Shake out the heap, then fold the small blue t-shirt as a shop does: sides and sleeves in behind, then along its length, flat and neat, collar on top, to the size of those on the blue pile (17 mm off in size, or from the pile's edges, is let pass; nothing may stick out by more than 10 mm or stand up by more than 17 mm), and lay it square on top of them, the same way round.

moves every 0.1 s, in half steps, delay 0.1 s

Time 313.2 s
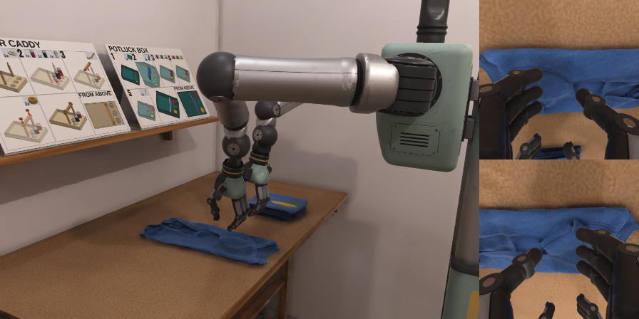C513 R509614576479598497586517453040t500470645i523528647m500528647r477528647e571517628 L494613547490598518412483544039t500529645i523472647m500472647r477472647e492509469

hold
hold
R511500494 L513500495
R521504489501500499500 L521502492497500500500
R529508486501500496500 L531508488496500499500
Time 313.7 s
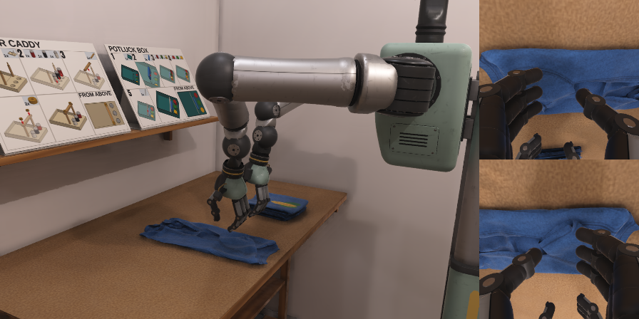C513 R510614575480598497586517452040t500470645i523528647m500528647r477528647e571517628 L494614547490598518412483544039t500529645i523472647m500472647r477472647e492510468

R532512483501500496500 L536512485496500499500
R532516483501500496500 L535516483496500499500
R532516483501500496500 L535516486496502499500
R532516483501500496500 L535516486496502499500
R535518483501500496500 L533518485496500499500
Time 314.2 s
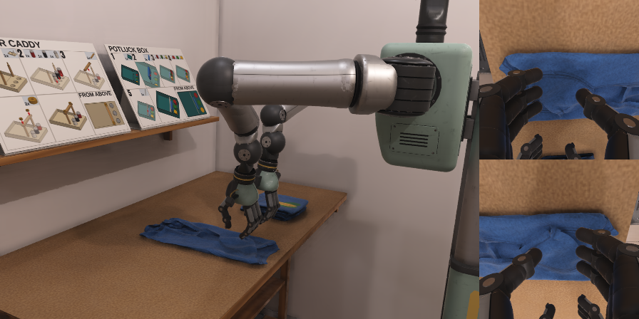C513 R518618571484599498587514453040t500470645i523528647m500528647r477528647e570520627 L503618543492599514412486545039t500529645i523472647m500472647r477472647e492512470

R533520485501500496500 L531520485496500499500
R532520483501500496500 L532520486496500499500
R529518486501500496500 L529520486496500499500
R529518486501498496500 L529520486496500499500
R531522482501498496500 L532522483496502499500
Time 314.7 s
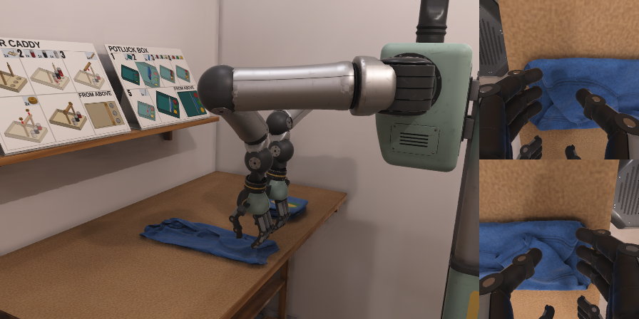C513 R525623568487599500587511453040t500470645i523528647m500528647r477528647e569523625 L510623540493599511412489545039t500529645i523472647m500472647r477472647e493516472

R531522482501500496500 L532522483494502500500e502512516
R529526483501500496500 L531526485494500500500e503514520
R525528488501500496500 L527528489496500499500e505518518
R515528492 L518528492
R507526496501500499500 L508526497499500499500
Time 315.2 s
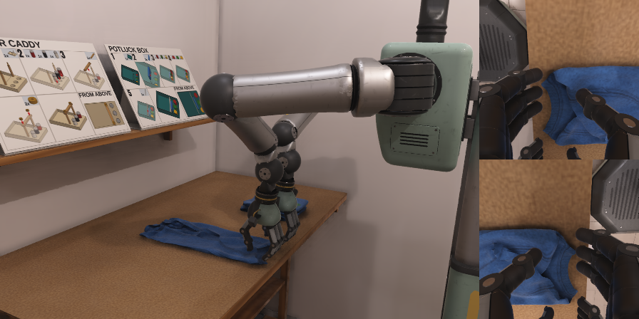C513 R533630564492600501588508454040t500470645i523528647m500528647r477528647e568528623 L518630536494600506412492547039t500529645i523472647m500472647r477472647e494520476

R504522498501500499500 L501522499
R503516500 L500516500
R503508500 L501508501
R503502500 L503502500
hold
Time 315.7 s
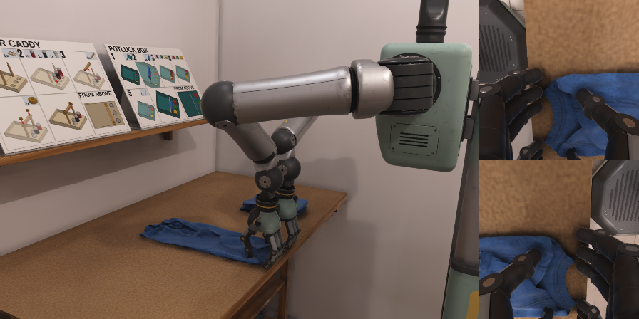C513 R534636563493600501588507453040t500470645i523528647m500528647r477528647e568532621 L519636536494600505412493547039t500529645i523472647m500472647r477472647e494524477

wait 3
R501500499
R501502499 L503502500
R503504500 L503504500
R503504500 L501504499
L500504500
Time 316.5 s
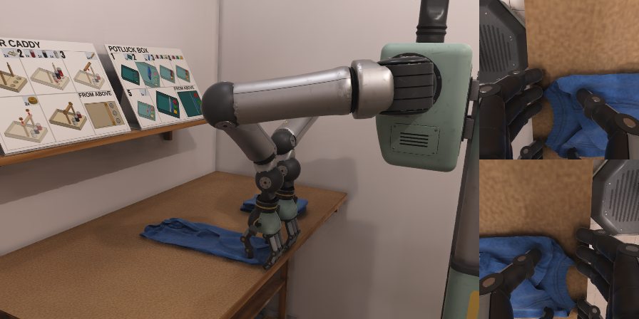C513 R534637563493600501588507454040t500470645i523528647m500528647r477528647e568532621 L519637535494600505412493547039t500529645i523472647m500472647r477472647e494524477

R501504499
L501504499
hold
R500502500i500501501m500501500
Ri500502501
Lm500499500
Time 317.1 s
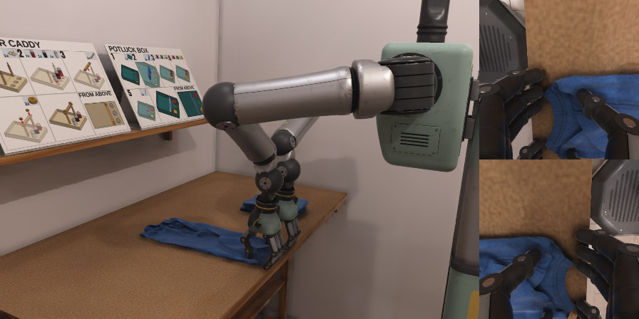C513 R534637563493600501588507454040t500470645i523527646m500527646r477528647e568533621 L519637535494600505412493547039t500529645i523472646m500473646r477472647e494524477

Rm500501500 L501502499i500499501
Rt500501499
hold
Ri500502501
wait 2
Lt500501500
L501502499500500503500
R501504499501500501500
R501504499503500503500t500500501i500501501m500499500r500499500 L501504499500500503500t500500499m500501500
L500504500500500503500t500499500
R500502500t500499500m500501500r500500501 L500504500500500503500m500499500
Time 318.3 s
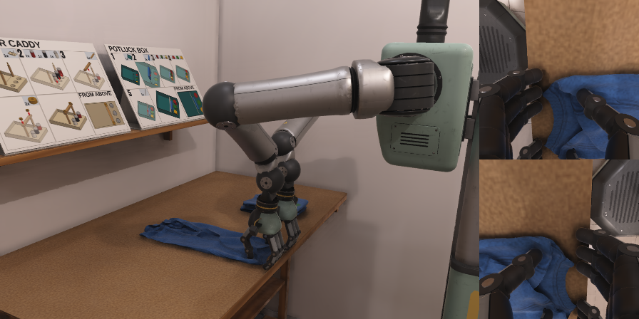C513 R534637563493600503588508454039t500471644i523527646m500528646r477528646e567533620 L519637535493600504412492546040t500530645i523472646m500472646r477472647e494524478

R499502501500500503500t500504499i500498500m500498500r500498500 L500504500502500504500t500496500i500501500m500502500r500502500
R499504501502500504500t500508498i500496499m500496499r500496499 L499502501t500493498i500504499m500504499r500504499
R497504503t500512497i500494499m500494499r500493498 L496502502t500489497i500506499m500506499r500507499
R494502503t500509498r500494499 L496502502500500503500i500506499m500505499
R494502503502500504500t500509497i500493499m500495499r500494499 L496502502500500503500t500490497i500506499m500506499r500507499
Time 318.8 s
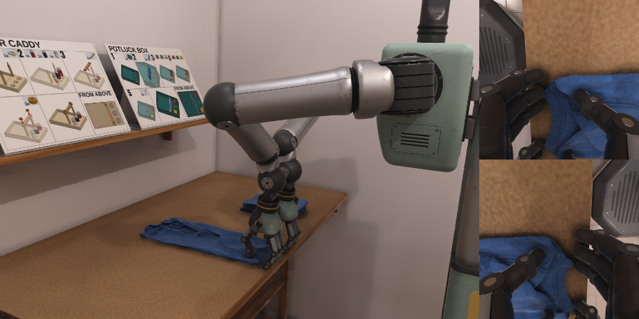C513 R534637563491600503588509454030t500476644i523526646m500524646r477525646e567533620 L519637536491600505412490546031t500524644i523475646m500475646r477475646e495525479

R494502503t500507498i500493499m500495499r500495499 L496502502503500503500t500492498i500506499m500506499r500506499
R497500503t500506499i500493500m500495500r500495500 L496500502
R497500503501500501500t500505500i500495500m500496500r500496500 L499500501500500503500t500495500i500504500m500504500r500505500
R497502503t500505500i500496500m500496500r500496500 L497502503500500503500t500496500i500504500m500504500r500504500
R499502501502500504500t500505499i500496499m500496499r500495499 L499502501t500496500i500504500m500504500r500504500
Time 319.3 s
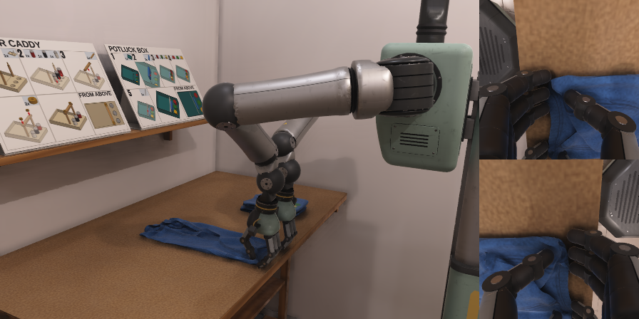C513 R532637564490599504588511454014t500486641i523518645m500518645r477518645e567533620 L517637536489599505412488546014t500514641i523482645m500482645r477483645e495525479

R499502501t500505499i500495500m500496500 L496502502503500503500t500496500i500504500m500505500r500504500
R499502501500500503500m500496500r500496500 L496502502t500496499i500504500r500504500
R497502503500500503500t500504499i500497500r500496500 L496502502502500504500t500496499i500504500m500505500
R497504503502500504500t500504499i500497500m500497500r500496500 L496504502t500496499m500505500r500504500
R497502503t500504499i500497499m500497499 L497504503t500496499i500503499m500505499r500503499
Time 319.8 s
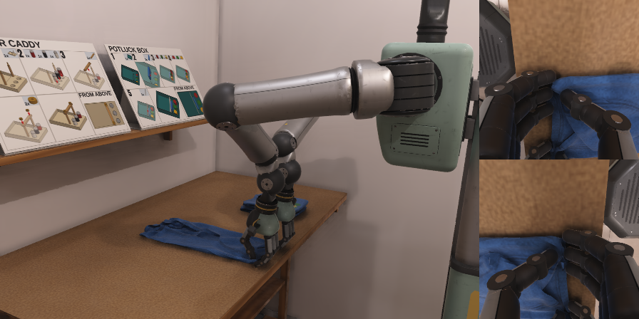C513 R531638565487599505588514454005t500490641i523513645m500513645r477513645e567533620 L516637537487599507412486546007t500510641i523488645m500485645r477488645e495525479

R497502503t500504499m500496499r500497499 L496502502503500503500t500496499i500503499r500503499
R494504503503500503500i500497500 L494502503m500505499
R494502503 L496502502500500503500i500502500m500504500r500502500
R496502504502500504500t500503499m500495500r500498500 L496502502502500504500t500497500i500502500
Rt500504499 Lm500504500
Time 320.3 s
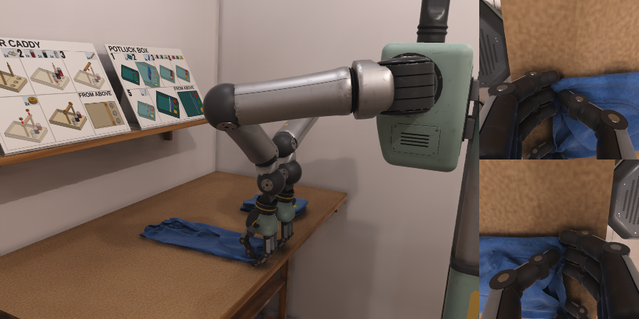C513 R530638565485599507587516454003t500492641i523509644m500513645r477510644e567533619 L515638538486599508413484546001t500507641i523491644m500488645r477492644e495525479

Ri500499500r500498500 Lt500497499i500502500m500505499r500502500
Ri500499500m500495499r500498500 L497504500t500496499i500502500m500506499r500502500
R497504503t500504499i500498500r500498500 Li500502500
Rm500494499r500498500 Lr500502500
Rr500498499 Lt500496499i500502500
R499502501t500505498m500493499r500497499 L497502500t500495498m500507499r500502499
Ri500499499 Li500502499
Lt500495498r500502499
Ri500499500 Lm500508498
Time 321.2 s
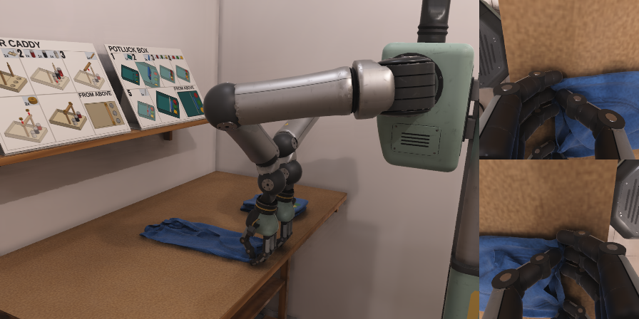C513 R530637565484599507587517454001t500494641i523507645m500512646r477507644e567533620 L515637538485598509413482546000t500505642i523494645m500488646r477495644e495525479

Li500501500
hold
Ri500499500
R499502501t500505498 Li500501500
R500500500500502503500 L500500497501498501500
R503496500499502504500 L503498497504498501500t500495498
R507494498497500506500m500492498r500498500 L507494496506500503500r500502500
R510492495499500507500 L510492493506500503500i500501500
R512494493500500506500t500506498i500499500 L511492494506500503500
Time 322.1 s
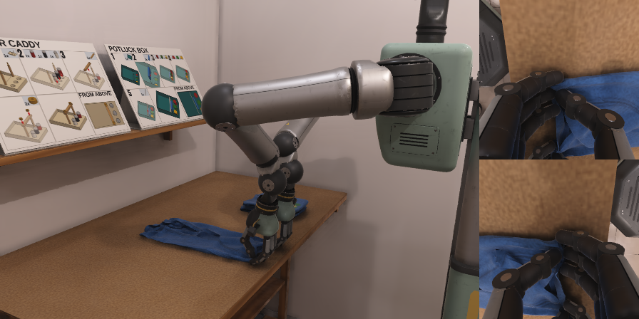C513 R530637565482598506586519453000t500494642i523505644m500512646r477506644e568533621 L515637537484598511413481545000t500505642i523496644m500489646r477496644e494525477

R512496493 L511496494t500495498i500501500m500508498
R511498494500500503500r500498500 L511500494503500503500i500501500r500501500
R510498495502500504500i500499499m500491497 L510500493t500495498i500502500m500507498r500501500
R511498494502500504500t500507497 L511498494503500503500m500507498r500502500
R511498494500500503500i500499500r500498499 L511498494
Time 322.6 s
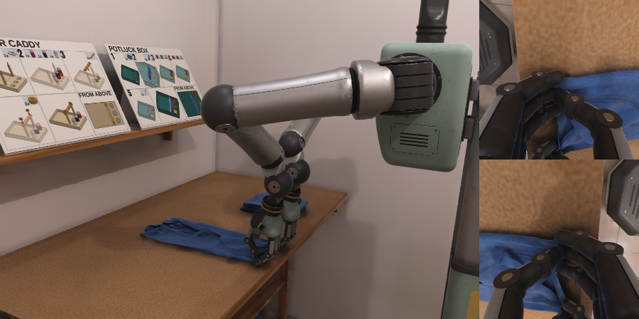C513 R532636564478597506586522453000t500494642i523504644m500512647r477505645e569533622 L518636536482597514413477544000t500502641i523497644m500491647r477497644e494525475

R511498494500500503500 L513500495503498503500t500495498i500501499m500508497
R512498493500500503500i500499500 L513500495i500501499
R514498494502500504500 L513498495503500503500r500501500
R513500495502500504500 L512498493
R514500494500500503500 L512500493503500503500
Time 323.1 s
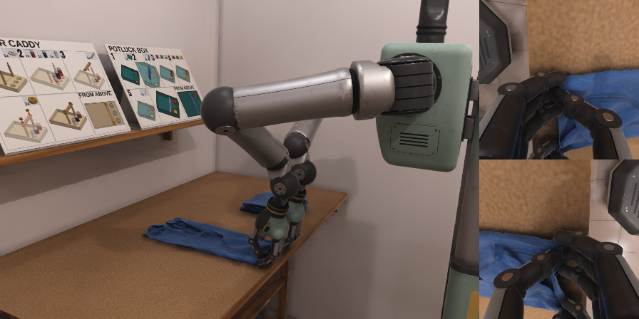C513 R535636562476597507585525453000t500494642i523503644m500512647r477504644e569534622 L520636535480597516413475543000t500502641i523499644m500490647r477499644e494527474

R512500493500502503500 L512500493503500503500
R514500494500500503500 L514498494m500509497
R512500493502500504500 L514498494503500503500
R512500493 L512500493t500495498
R512498493500500503500 L512500493503500503500i500501500m500509496
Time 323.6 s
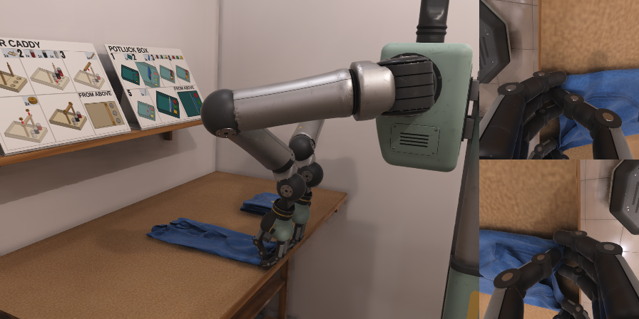C513 R538636561472596507584528453000t500494642i523503644m500512647r477504644e569535621 L523636533477596519414471542000t500502641i523499644m500490648r477500644e494528473

R499498501500500500500 L499498501500500500500
L496498504m500510496
hold
hold
hold
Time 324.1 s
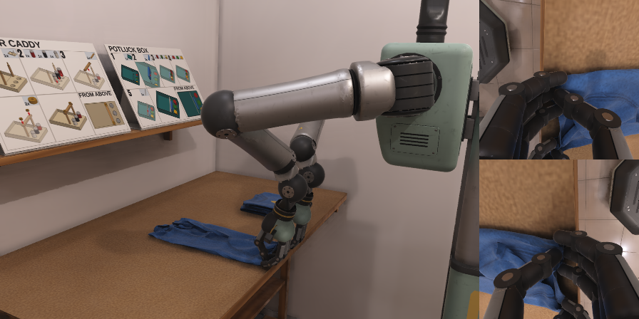C513 R538636560472596508584528453000t500494642i523503644m500512647r477504644e569536621 L524636533477595519414471542000t500502642i523500644m500490648r477500644e494528473

hold
L504494498
L508490497t500499500i500498501m500507497r500498501
L510488495501500499500t500507502i500491502m500501498r500491502
L513486495t500508503i500492503m500502499r500492502
L511486494t500510502i500491502m500498499r500491501
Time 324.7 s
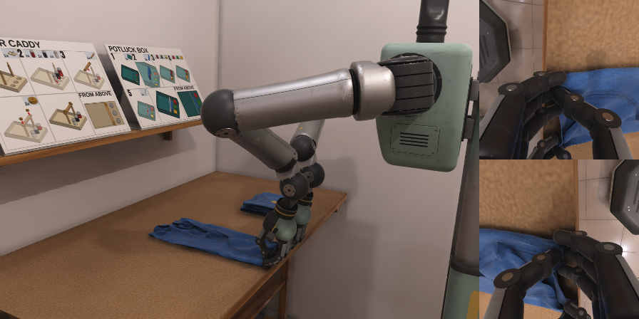C513 R538636560472596508584528453000t500494642i523503644m500512647r477504644e569536621 L525635532478596520414471542000t500503642i523497644m500490647r477497645e494528472

L510488495500502497500t500506502i500496501m500499500r500496501
L507492498t500507501i500495501m500496500r500495501
L504494501t500503500i500498500m500498500r500498500
L501494501t500505500i500495500m500495500r500495500
Lt500502500i500498500m500499500r500498500
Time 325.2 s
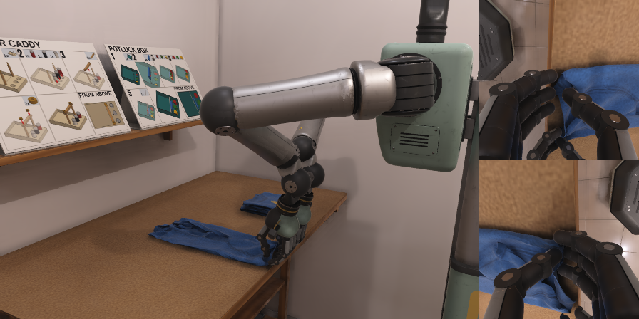C513 R538636560472596508584528453000t500494642i523503644m500512647r477504644e569536621 L526632531479596520414473543007t500513645i523489647m500488647r477489647e494526472

L500496500t500504500i500495500m500496500r500495500
L500494500t500502500i500498500m500498500r500498500
L500494500t500505500i500495500m500495500r500495500
L499496501t500502500i500498500m500498500r500498500
L497498503t500505500i500496500m500496500r500496500
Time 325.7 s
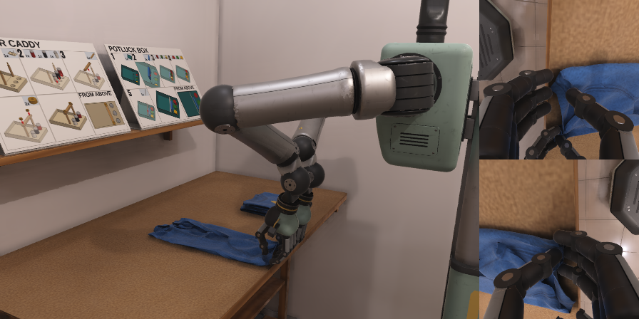C513 R538636560472596508584528453000t500494642i523503644m500512647r477504644e569536621 L526631532480596520414473543016t500518645i523484646m500483647r477484646e494525472

L496498502t500502500i500498500m500498500r500498500
L497498503t500505500i500495500m500495500r500495500
L497498503t500507500i500493500m500493500r500493500
Lt500510500i500490500m500490500r500490500
Lt500511500i500489500m500489500r500489500
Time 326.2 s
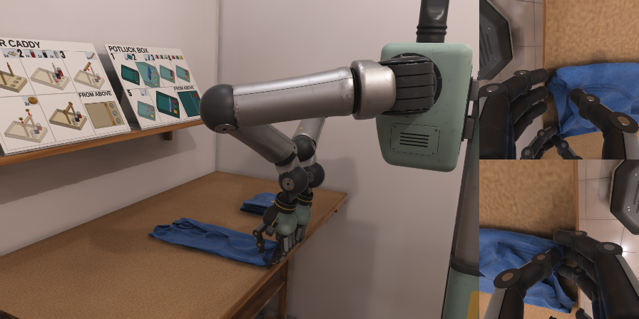C513 R538636560472596508584528453000t500494642i523503644m500512647r477504644e569536621 L525631532479596520414473543026t500522645i523479647m500479647r477479646e494525471

hold
Li500496500m500496500
Lt500503500
L500498503499500499500
L496498504496500496500
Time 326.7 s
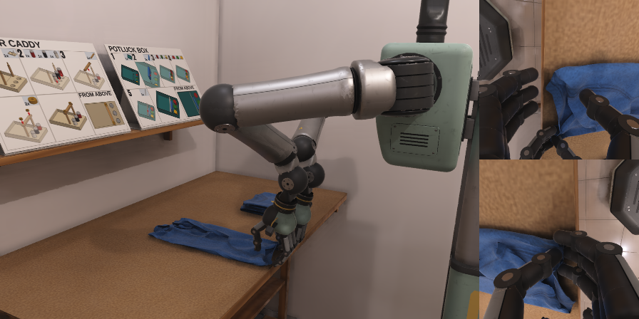C513 R538636560472596508584528453000t500494642i523503644m500512647r477504644e569536621 L525631532479596520414473543049t500534645i523467647m500467647r477467647e494525471

L492500509493500493500
L490500510491500492500
L490500510491500492500r500501500
L490500507493500493500
L492500506490502493500
